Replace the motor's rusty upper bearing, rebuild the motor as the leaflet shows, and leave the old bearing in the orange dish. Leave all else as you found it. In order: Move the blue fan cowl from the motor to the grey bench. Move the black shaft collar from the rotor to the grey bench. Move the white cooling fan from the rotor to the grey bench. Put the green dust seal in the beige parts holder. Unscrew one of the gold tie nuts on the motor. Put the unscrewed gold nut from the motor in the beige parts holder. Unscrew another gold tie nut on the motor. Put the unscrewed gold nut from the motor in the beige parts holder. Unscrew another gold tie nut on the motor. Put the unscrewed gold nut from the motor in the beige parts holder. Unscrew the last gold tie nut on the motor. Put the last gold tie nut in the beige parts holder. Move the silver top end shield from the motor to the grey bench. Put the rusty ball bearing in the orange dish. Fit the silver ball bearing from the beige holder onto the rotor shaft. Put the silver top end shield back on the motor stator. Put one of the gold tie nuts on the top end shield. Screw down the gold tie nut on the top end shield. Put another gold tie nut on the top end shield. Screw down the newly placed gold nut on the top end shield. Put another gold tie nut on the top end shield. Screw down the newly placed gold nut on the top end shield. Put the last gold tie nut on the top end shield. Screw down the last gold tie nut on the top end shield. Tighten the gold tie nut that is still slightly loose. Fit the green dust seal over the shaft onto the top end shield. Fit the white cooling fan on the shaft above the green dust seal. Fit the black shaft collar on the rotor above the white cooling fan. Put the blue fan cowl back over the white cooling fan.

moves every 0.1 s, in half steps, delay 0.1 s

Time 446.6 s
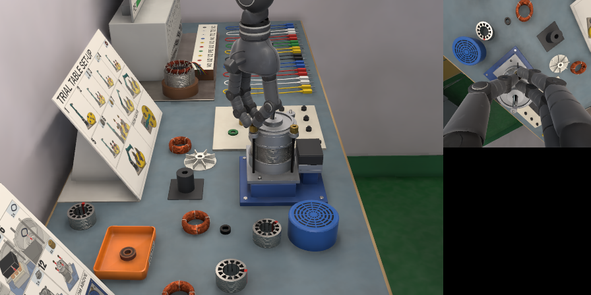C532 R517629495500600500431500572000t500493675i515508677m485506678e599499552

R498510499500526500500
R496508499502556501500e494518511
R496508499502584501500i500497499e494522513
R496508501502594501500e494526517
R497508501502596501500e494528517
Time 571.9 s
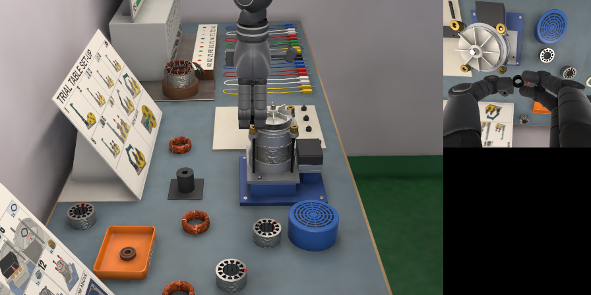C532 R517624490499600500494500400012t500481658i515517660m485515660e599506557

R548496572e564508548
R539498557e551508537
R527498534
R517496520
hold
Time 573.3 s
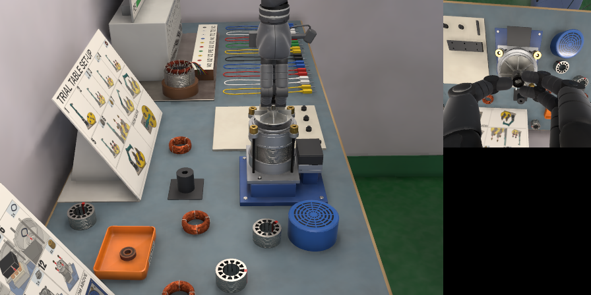C532 R527624505500600500494500400012t500481658i515517660m485515660e612507566

R504506499
R503508499
R501508498
R501508496
R501506496
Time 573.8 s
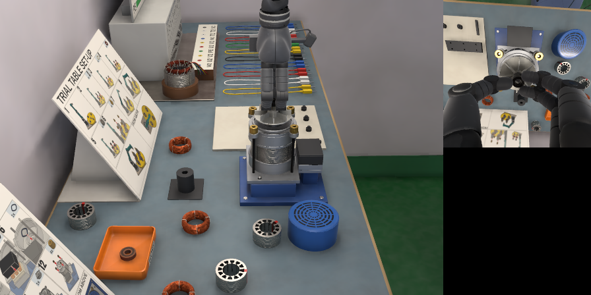C532 R527627506500600500494500400012t500481658i515517660m485515660e611509566

R501506496
R503506497
hold
R501500498
hold
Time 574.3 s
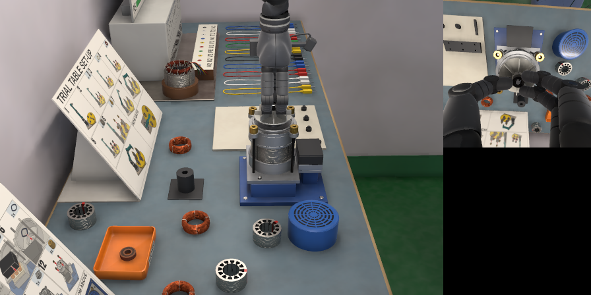C532 R527629506500600500494500400012t500481658i515517660m485515660e611510567

hold
Rt500504499i500495498m500496499
Rt500510495i500490495m500492496
R501500496t500517491i500485492m500486493
R501506496t500519489i500482490m500485492
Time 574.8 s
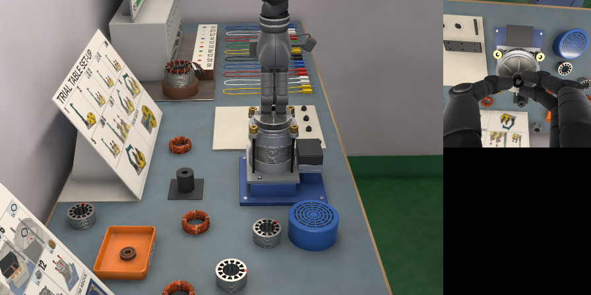C532 R527629506500600500494500400011t500482658i515516660m485514660e611510567

R501510496m500484492
R503514499m500485492
R503516499i500481490
R503520499t500518490i500482491
hold
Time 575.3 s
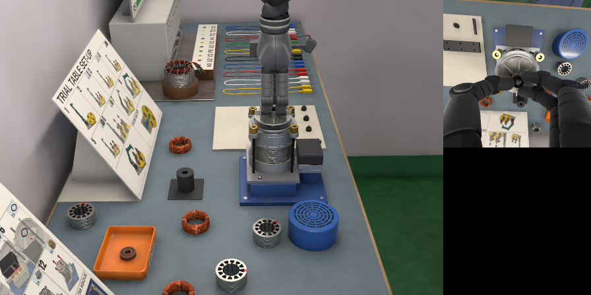C532 R527629505499600500495499400009t500483656i515517659m485512658e610511567

hold
hold
R503508497
R503502497e499498497
R501498498
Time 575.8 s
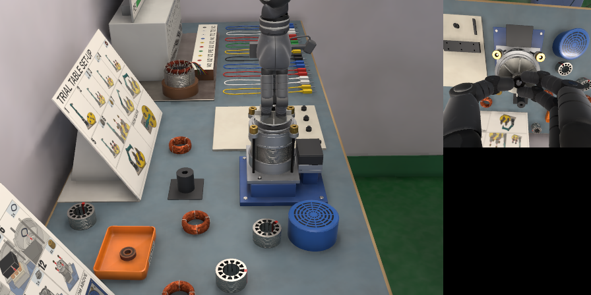C532 R527630506500600500494500400007t500484656i515516658m485511658e610510567

R501494496
R503494497
hold
hold
R501496496
hold
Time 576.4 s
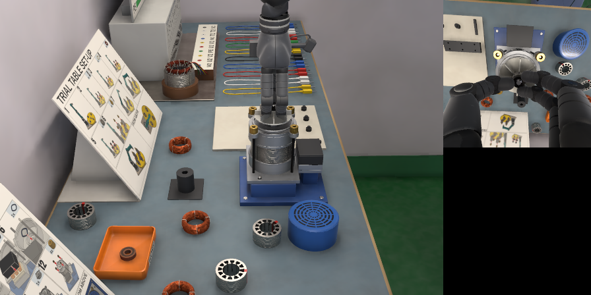C532 R527629506500600500494500400007t500484657i515516659m485511659e611510567

hold
R501496496
R502496494
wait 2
R501492496
R501488496
hold
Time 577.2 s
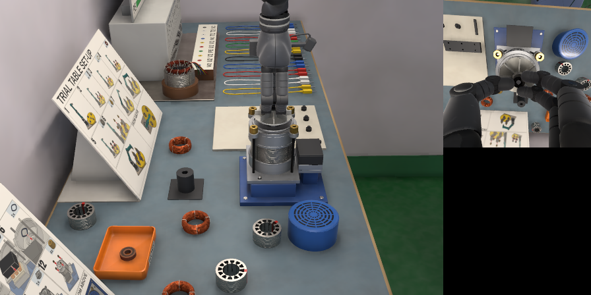C532 R527628505500600500494500400007t500484657i515516659m485511659e611509566

hold
R501496496
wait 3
R501498496
R501502496
R501508496
R501512496
